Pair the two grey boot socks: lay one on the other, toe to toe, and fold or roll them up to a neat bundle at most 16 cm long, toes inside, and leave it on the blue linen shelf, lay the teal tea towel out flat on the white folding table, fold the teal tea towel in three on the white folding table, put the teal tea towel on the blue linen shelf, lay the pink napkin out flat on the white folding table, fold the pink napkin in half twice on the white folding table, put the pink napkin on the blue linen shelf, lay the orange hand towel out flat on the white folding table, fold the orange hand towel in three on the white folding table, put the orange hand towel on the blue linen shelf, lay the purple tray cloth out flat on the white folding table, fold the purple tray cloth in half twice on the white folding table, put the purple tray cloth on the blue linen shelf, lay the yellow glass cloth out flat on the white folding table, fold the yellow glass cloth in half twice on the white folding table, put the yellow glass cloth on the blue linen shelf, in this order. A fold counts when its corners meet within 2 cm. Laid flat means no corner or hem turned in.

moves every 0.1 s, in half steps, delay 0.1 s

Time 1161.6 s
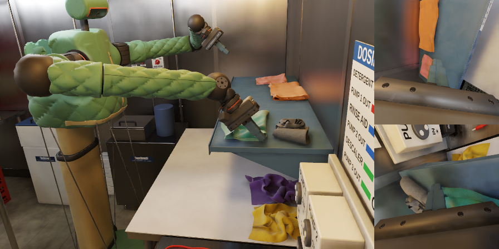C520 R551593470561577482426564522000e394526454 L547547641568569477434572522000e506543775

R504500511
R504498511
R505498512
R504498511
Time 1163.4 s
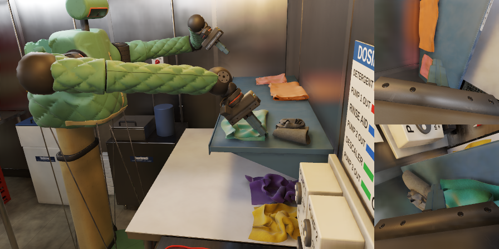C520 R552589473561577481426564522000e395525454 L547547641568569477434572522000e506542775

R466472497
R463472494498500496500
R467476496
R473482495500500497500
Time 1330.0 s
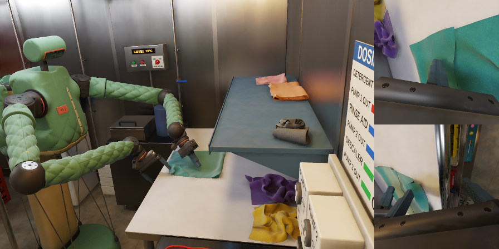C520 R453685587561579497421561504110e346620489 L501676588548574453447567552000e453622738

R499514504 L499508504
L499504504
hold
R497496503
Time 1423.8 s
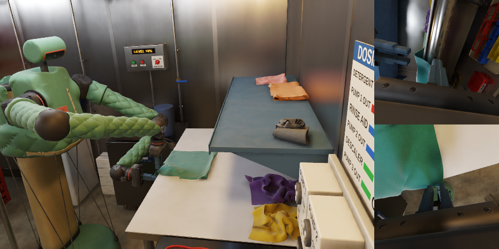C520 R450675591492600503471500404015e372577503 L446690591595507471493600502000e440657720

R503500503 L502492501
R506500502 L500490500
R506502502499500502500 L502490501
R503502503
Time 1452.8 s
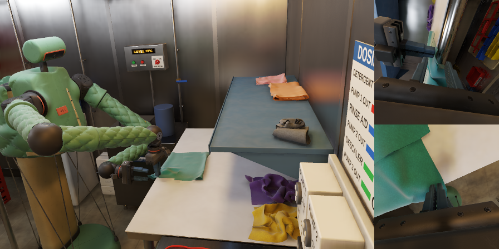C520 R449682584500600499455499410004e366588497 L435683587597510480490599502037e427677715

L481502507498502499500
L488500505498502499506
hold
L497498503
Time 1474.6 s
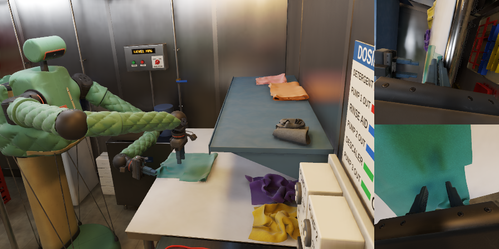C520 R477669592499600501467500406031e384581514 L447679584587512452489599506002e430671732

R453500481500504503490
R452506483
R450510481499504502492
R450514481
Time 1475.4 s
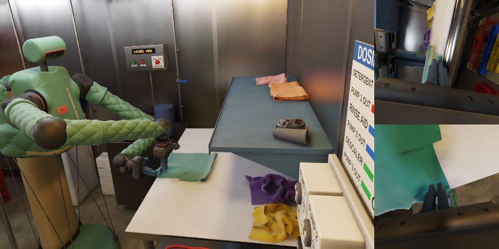C520 R458674583498600501462500408006e370583500 L447679583587512452489599506002e430671732

R483502499
R492498501
R497498500499502502504
R499498502500502500504
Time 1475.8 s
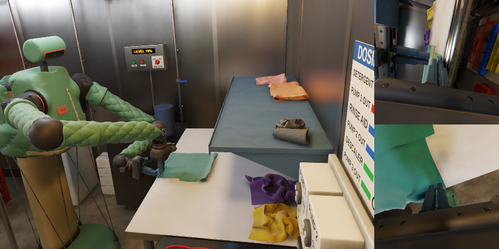C520 R455676582497600501462500408006e368583498 L447679584587512452489599506002e430671732

R499496502500500500504
R499496502500500500504
R497496503500500500504
R497498503500500500504
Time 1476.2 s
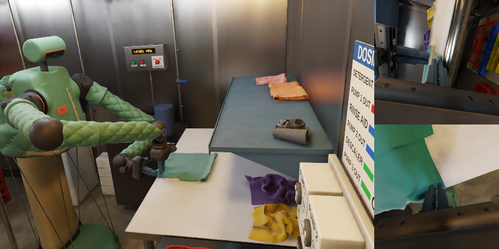C520 R455676582497600501461500408010e368583498 L447679583587512452489599506002e430671732

R500496503500500500497
R500496503
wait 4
R497496503
hold
hold
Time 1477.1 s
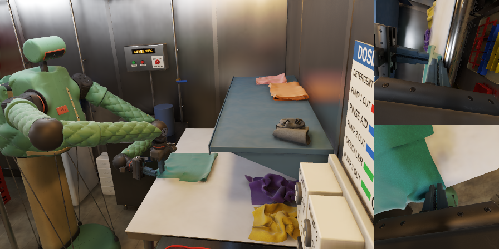C520 R455676582497600501461500408004e368583498 L447679583587512452489599506002e430671732

hold
R499500502500498500500
R499502502498496499500
R499506502498496499500
R500510503498494499500
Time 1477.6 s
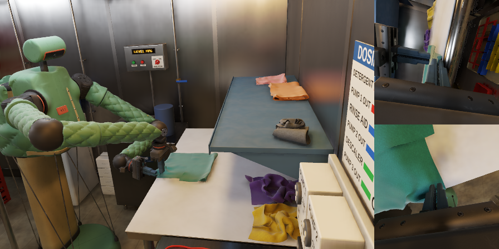C520 R455676582498600501463500407004e368584498 L447679583587512452489599506002e430671732

R500514503498494496500
R500514503498494496500
R500510503498494499500
R500504503498496499500
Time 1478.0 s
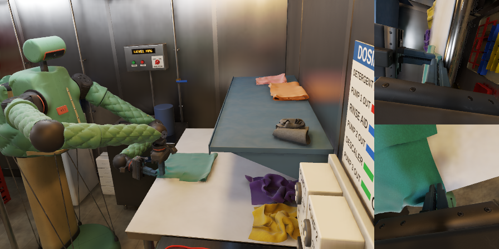C520 R455680582499600500467500406004e368585498 L447679583587512452489599506002e430671732

R500500503
hold
hold
R499500502
R499502502
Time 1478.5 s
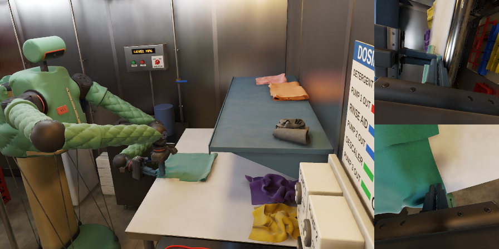C520 R456680582500600499468499405004e368585499 L447679583587512452489599506002e430671732

R497502503
R497502503
R499504502
R499504502
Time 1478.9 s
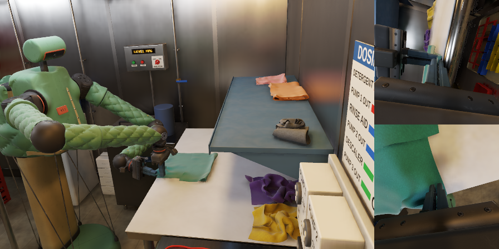C520 R456682582500600499468499405004e368586499 L447679583587512452489599506002e430671732

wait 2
R499502502
hold
L497496503
L495496503
L492494503
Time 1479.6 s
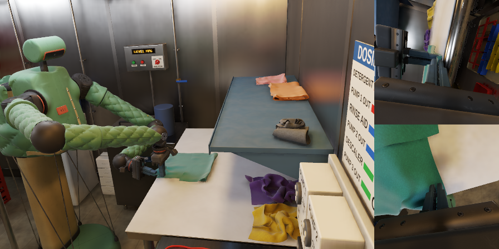C520 R456682582500600499468499405004e369586499 L447679584587512452489599506002e430671732

L490494502
L489494504
L489494504500500497500
L489494504
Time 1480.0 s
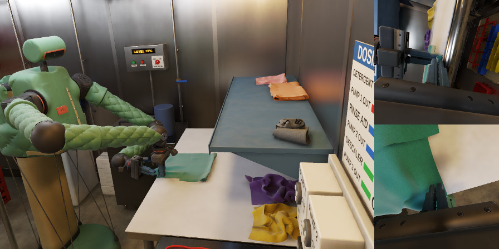C520 R456682582500600499468499405004e369586499 L445678584587512452490599506002e430672732

L489494504498500499500
L489496504
L489498504498500499500
L488502505498500496500
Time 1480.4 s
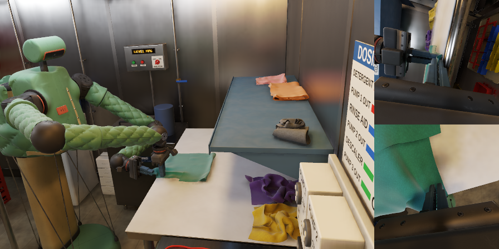C520 R456682582500600499468499405004e369586499 L443678584587510452491599505002e429673732

L488504505
L489504507498500499500
L490502505497500497500
L490502505498500496500
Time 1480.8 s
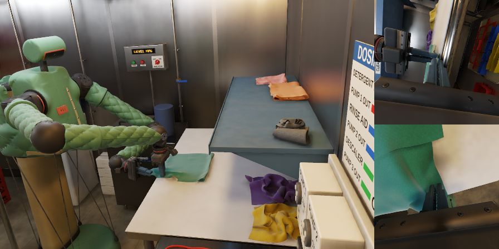C520 R456682582500600499468499405004e369586499 L441680585587508452493600504002e428674732

L490502505
L492502506498500499500
R500504503 L493500505
R500502503
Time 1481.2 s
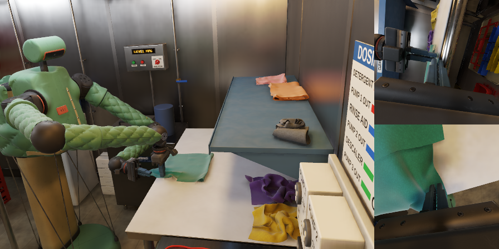C520 R456682582500600499468499405004e369586499 L440680585587506452495600503002e427675732

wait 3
R502502501 L496498502
R504504501
R506504500 L499498502
R507504498 L502498501
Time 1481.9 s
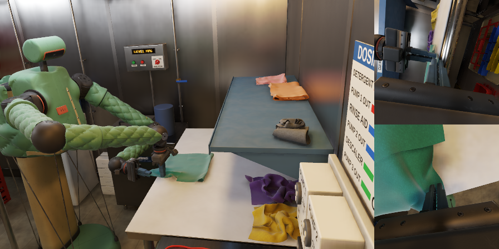C520 R456682582500600499468499405004e369587499 L440681585587506452495600502002e427675732

R508504499 L502496501
R508504499501500498500 L502496501
R510506498 L504498501
R511506499 L503498500
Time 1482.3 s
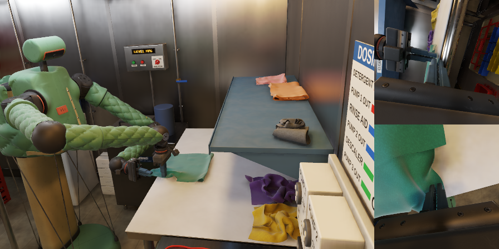C520 R458682581500600500468500405004e369587499 L441680585587506452495600502002e428675732

R511506499 L503498500
R513506498 L503498503
R511506496 L505498504
R510506498 L502498504e508494499
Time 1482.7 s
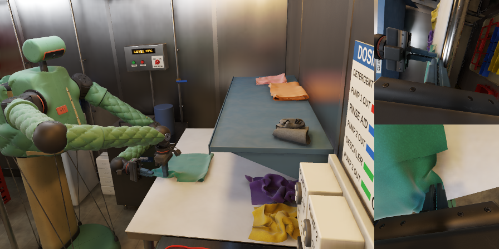C520 R460682581499600500468500405004e370587500 L443680585587505452495600502002e428675732

R508506499 L499498504
R507506498 L499498504
L499498504
L497498503
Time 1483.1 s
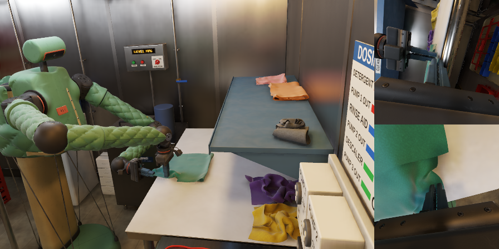C520 R461682580499600500468500405004e370588500 L444681585587505452495600502002e429674732

R503506500
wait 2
R503502500
R501498498
R500490500
R499484502
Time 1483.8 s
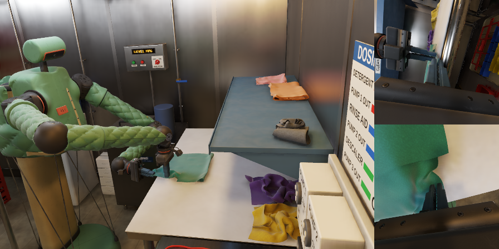C520 R461682580499600500468500405004e370588500 L444681584587506452495600502002e429674732

R497480503498500499500
R495482503 L497496503501500498500
R490486505498498499500
R488490505
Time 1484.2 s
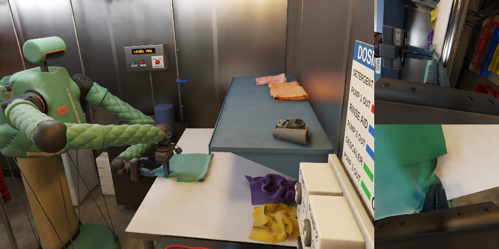C520 R461679580500600500468500405004e370586500 L444681585587505452495600503002e429674732

R482492506500498500500
R476494506500498500500
R474494506500496500500
R474494506
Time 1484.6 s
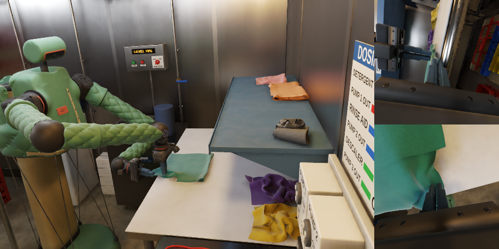C520 R458678580501600500470500405004e368585498 L444681585587505452496600503002e429674732

R478496507500498500500e502500501
R484498507
hold
R497498503
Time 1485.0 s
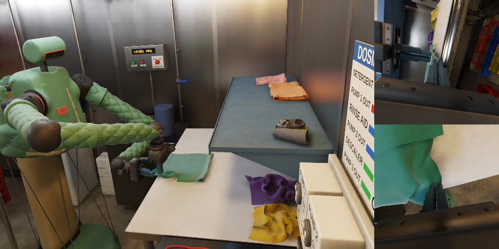C520 R453677581501600500471500404004e366584497 L444681585587505452496600503002e429674732

hold
hold
R497498503499500502500
R497500503500500503500
R498502506502500504500
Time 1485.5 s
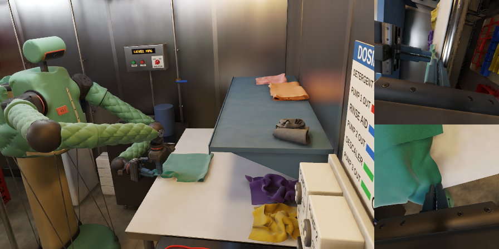C520 R453678581500600500471500404004e366584497 L444681585587505452496600503002e429674732

R498506506500500506500
R499508507500500506500
R499506507502500504500
R498504506500500503500
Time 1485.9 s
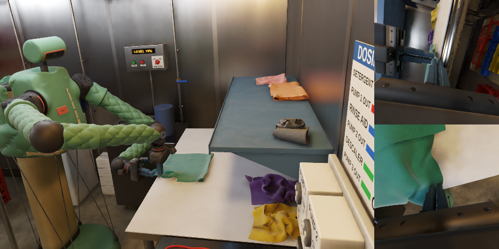C520 R453680582496600501472500404004e368586498 L444681585587505452496600503002e429674732

R497504503500500503500
hold
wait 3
R497498503
R497500503
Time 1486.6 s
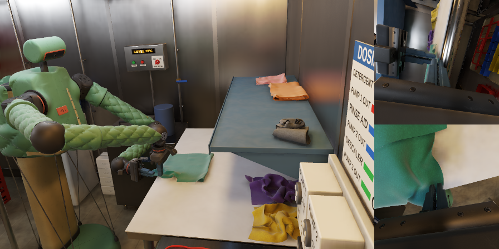C520 R453681583494600501472500404004e368586499 L444681585587505452496600503002e429674732

R499504502
R499504502
R497504503
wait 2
L500494503
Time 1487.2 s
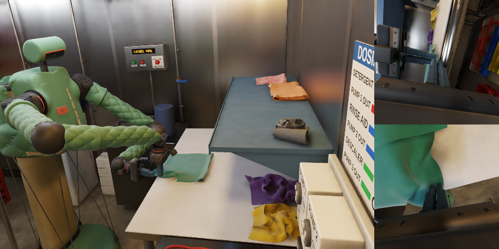C520 R453681583494600501472500404004e368587499 L444681585587506452495600503002e429674732

L500492503499498502500
L503490503500496503500
L503488503
R497502500 L503486503502496501500
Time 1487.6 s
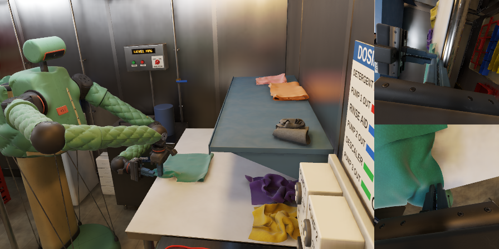C520 R453681583494600501472500404004e368587499 L444680585588507453493600503002e429674732

L506486502502496501500
L506486502500496503500
L506488502500496503500
R496504502 L507488501502494501500
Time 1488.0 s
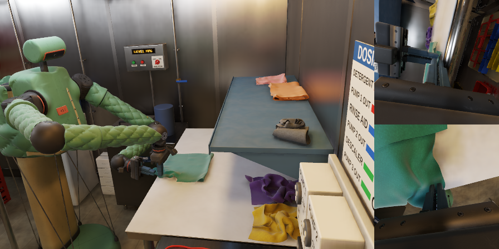C520 R453681583495600501471500404004e368587499 L445679585589511455490599504002e429674731

L510488501502494501500
L510490501502496501500
R497498503 L506494500502498501500
R495498503 L504492501
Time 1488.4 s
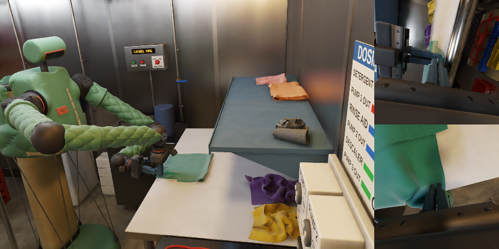C520 R453681582495600501471500404004e368587499 L447678584590514458488599506002e429674729

R493502505 L503494503
hold
R495502503
hold
R495502503
R495502503
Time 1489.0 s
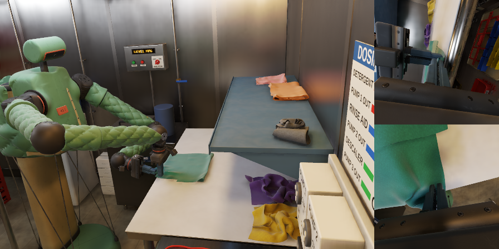C520 R453681583495600501472500404004e368587499 L447677584590514458487599506002e429674729

hold
R495502503
L502496501
R495504503 L499498502498500496500
L494500500497500495500
R495502503 L492502501497502495500
L492502501498502493500
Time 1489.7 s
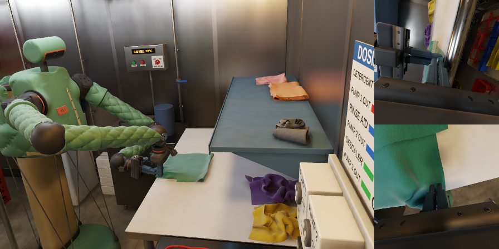C520 R453682583495600501472500404004e368587499 L446678584590513458488599505002e429674729

L490502502498502493500
L490504502497502495500
R497502503 L490504502
L490504502500502497500
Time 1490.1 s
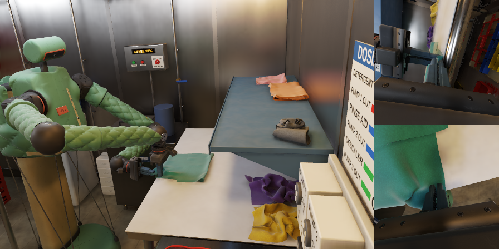C520 R453682583495600501472500404004e368587499 L444679584590508456493600503002e428675729

L490504502500502497500e501498498
L492504503497502497500
L493502502
L495504503
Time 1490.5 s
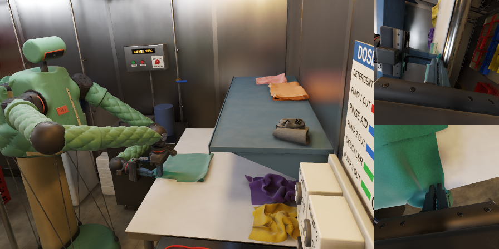C520 R452682583495600501472499404004e368587499 L443680584589506455495600502002e428675729

L496502505501500498500
L497500503
hold
hold
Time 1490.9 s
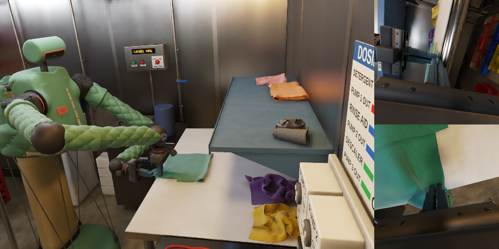C520 R452682583495600501472499404004e368587499 L442681584589505455496600502002e427676730

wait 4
L497498503
L496498505
hold
L495498503
L492498503
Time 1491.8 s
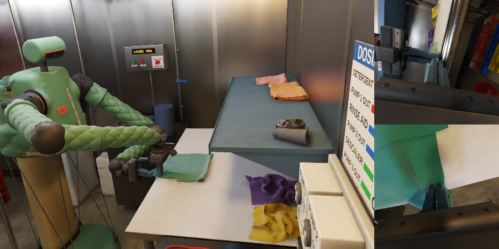C520 R452682583495600501472499404004e368587499 L442681585589505455496600503002e427676730

L490498505
L490498505499502502500
L490498505
L489498504
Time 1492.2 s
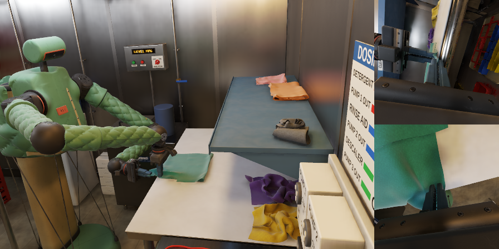C520 R452682583495600501472499404004e368587499 L440681585589505455495600502002e427677730

L489498504
L489498504
L489498504
L489498504e503498497
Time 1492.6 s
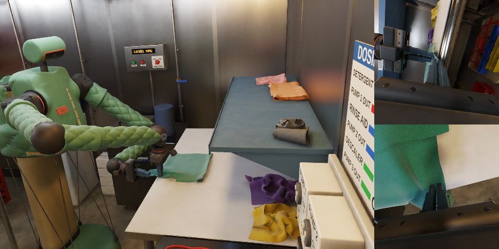C520 R452682583495600501472499404004e368587499 L438681586589505455495600502002e426677731

L489498504
L489498504
L489498504
L500496503
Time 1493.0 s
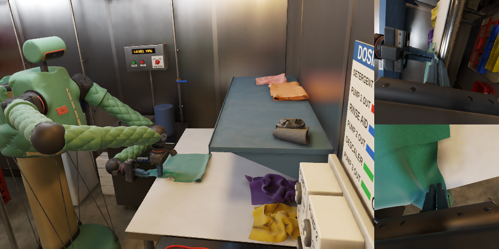C520 R452682583494600501472499404004e368587499 L437681586589505455495600502002e426677730

hold
hold
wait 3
L499498502500500500515
R502498501500500500504 L499498502500500500506
